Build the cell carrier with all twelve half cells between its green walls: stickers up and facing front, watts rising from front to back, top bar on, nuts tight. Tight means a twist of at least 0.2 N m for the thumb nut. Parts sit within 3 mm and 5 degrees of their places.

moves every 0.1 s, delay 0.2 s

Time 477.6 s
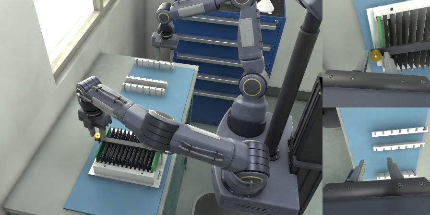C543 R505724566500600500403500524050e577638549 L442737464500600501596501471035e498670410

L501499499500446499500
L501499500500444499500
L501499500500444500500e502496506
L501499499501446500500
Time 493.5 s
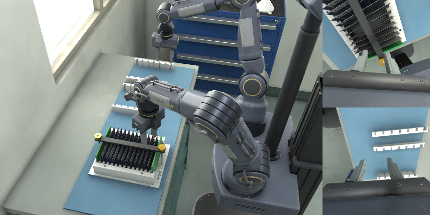C543 R505724566500600500403500524050e577638549 L493728452499600500558500581039e537638393

L514510496500484500500
L506506498
L502501499500499500500
hold
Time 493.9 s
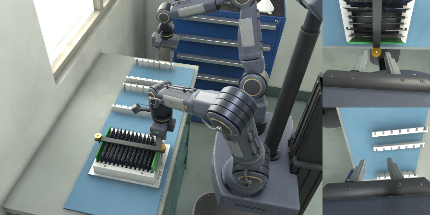C543 R505724566500600500403500524050e577638549 L501732450500600500528500596039e541637393

hold
L501500500500500500500
hold
L501505499e493503498
L501510499e490504499
L501513499e491503502
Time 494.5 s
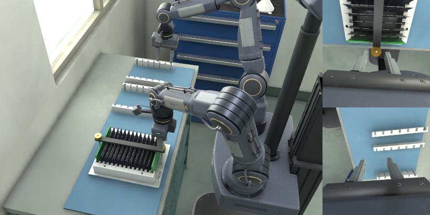C543 R505724566500600500403500524050e577638549 L501732450500600500528500596039e540637393

L501512500
L501507500
hold
hold
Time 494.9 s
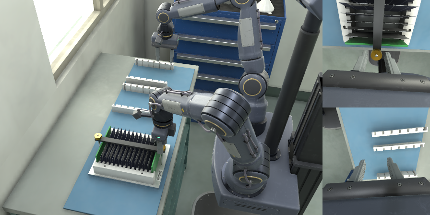C543 R505724566500600500403500524050e577638549 L501738450500600500528500596039e537638394

L501499499500500500461
hold
hold
hold
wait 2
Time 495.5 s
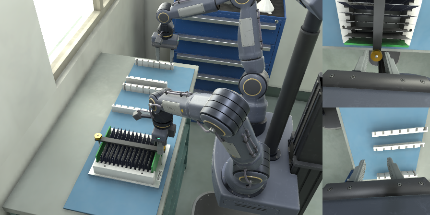C543 R505724566500600500403500524050e577638549 L501738450500600500528500596026e537638393

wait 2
L500500500500520500500
L500500500500539500500
L500500500500546500500
L500500500500547500500
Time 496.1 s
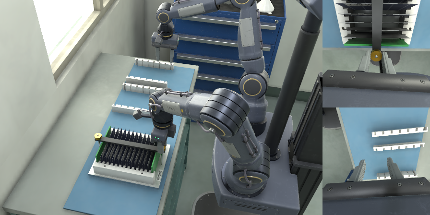C543 R505724566500600500403500524050e577638549 L501738450500600500546500589026e536639393

L501500500500547500500
L501500500500547500500
L501500500500548500500
L501500500500547500500e492507492
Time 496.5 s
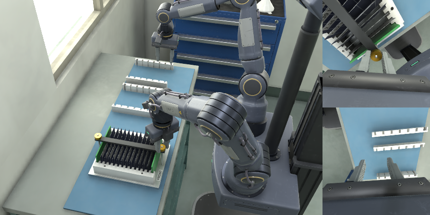C543 R505724566500600500403500524050e577638549 L501738450500600500592500539026e534640391

L501500500500548500500
L501500500500547500500
L502500500500548500500
L502499500500545500500
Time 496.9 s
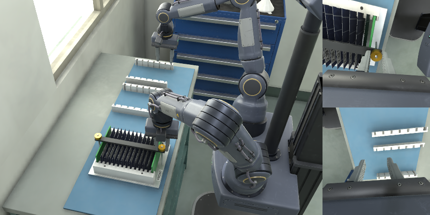C543 R505724566500600500403500524050e577638549 L501738450500600500595500470027e531643388

L501499499500529500500
hold
hold
hold
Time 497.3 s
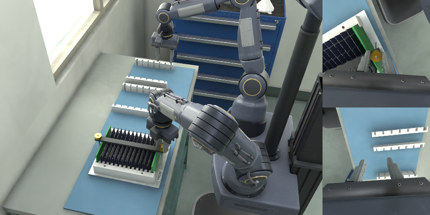C543 R505724566500600500403500524050e577638549 L501738450500600500568500427027e530644386

L501500499500500500510
hold
hold
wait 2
L501499500
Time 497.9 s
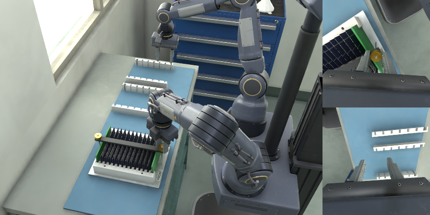C543 R505724566500600500403500524050e577638549 L501738450500600500568500427036e530644386

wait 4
L501500500
hold
hold
hold
L501493500
L501484500
L501471497
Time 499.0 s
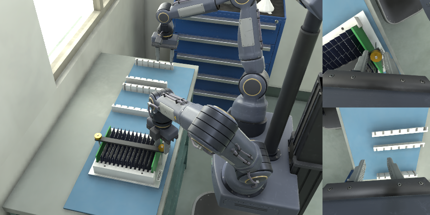C543 R505724566500600500403500524050e577638549 L501738450500600500568500427036e530644386

L501462492500500500540
L501461480500501500540
L500469468500500500540
L500480458500500500537
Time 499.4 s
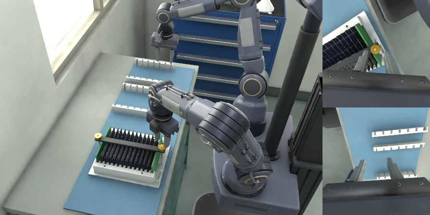C543 R505724566500600500403500524050e577638549 L501725448500600500568500427037e542639384

L501491452
L501497452
L501499455
L501500467
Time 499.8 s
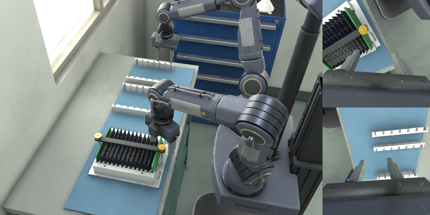C543 R505724566500600500403500524050e577638549 L500718430500600500568500427076e562633386

L501499478
L500499490
hold
L501500499
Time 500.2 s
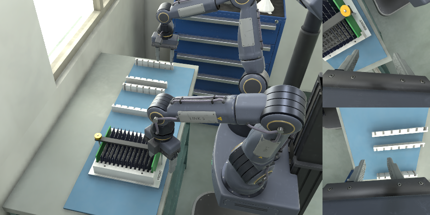C543 R505724566500600500403500524050e577638549 L500717417500600500568500426080e568632389

hold
hold
hold
hold
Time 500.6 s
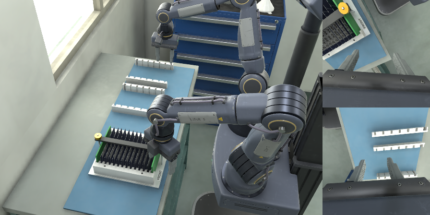C543 R505724566500600500403500524050e577638549 L500717417500600500568500426080e568632389

hold
hold
hold
hold
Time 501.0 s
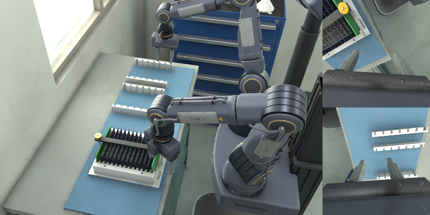C543 R505724566500600500403500524050e577638549 L500717417500600500568500426080e568632389

hold
hold
hold
hold
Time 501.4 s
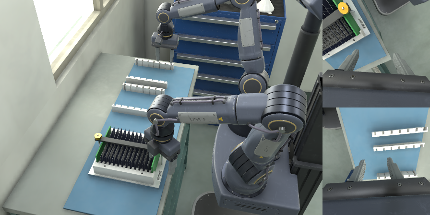C543 R505724566500600500403500524050e577638549 L500717417500600500568500426080e568632389

done
